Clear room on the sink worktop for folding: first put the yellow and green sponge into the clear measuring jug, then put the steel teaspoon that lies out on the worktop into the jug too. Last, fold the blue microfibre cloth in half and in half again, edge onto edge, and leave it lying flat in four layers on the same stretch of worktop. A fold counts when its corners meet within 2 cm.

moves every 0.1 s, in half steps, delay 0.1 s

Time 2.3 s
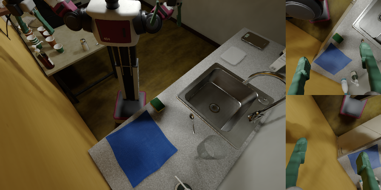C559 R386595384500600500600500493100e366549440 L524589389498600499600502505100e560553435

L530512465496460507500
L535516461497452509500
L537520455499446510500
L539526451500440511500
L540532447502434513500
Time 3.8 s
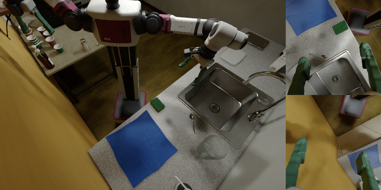C559 R386595384500600500600500493100e366550440 L552630349472596495452490587100e583604402

L495614476540414508500
L488614486541416506500
L481610493543420505500
L475606500544426501500
L469602506544432498500
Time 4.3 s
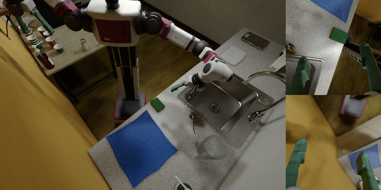C559 R386595384500600500600500493100e366549440 L550662343463593507408463515100e577629395

L463596512542438496500
L461588515541444495500
L459578519538450495500
L461568521535456492500
L464560521532462492500
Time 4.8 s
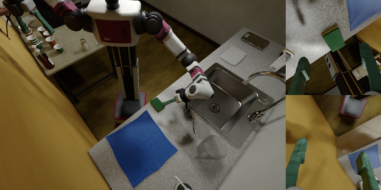C559 R386595383500600500600500493100e366549440 L539690347458588523420476445100e564650393

L468550519528468494500
L472540518523474494500
L478530515517482494500
L483520512513488496500
L489510506507492498500
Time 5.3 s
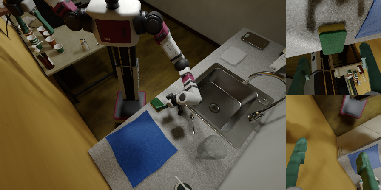C559 R386595384500600500600500493100e366549440 L531702352456584532437496423100e558657394

L496504501
L500500500500500500500
hold
hold
L497514500500500500490
L494530500
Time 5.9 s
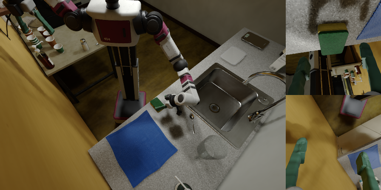C559 R386595384500600500600500493100e366549440 L530703353456583533438498421100e557657394

L492544503501502499500
L490550504501504499500
L492544506
L493534507501502499500
L496518504
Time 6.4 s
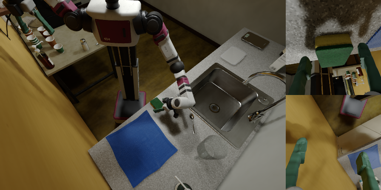C559 R386595384500600500600500493100e366549440 L528714353456583535437500422091e553661393

hold
L500500500
L501500501500500500460
L500500500500500500460
L500500500500500500460
hold
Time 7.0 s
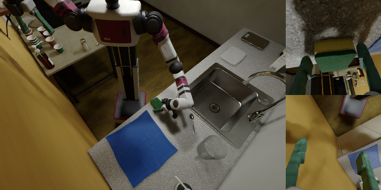C559 R386595384500600500600500493100e366549440 L527717354457583536437500423090e551661393

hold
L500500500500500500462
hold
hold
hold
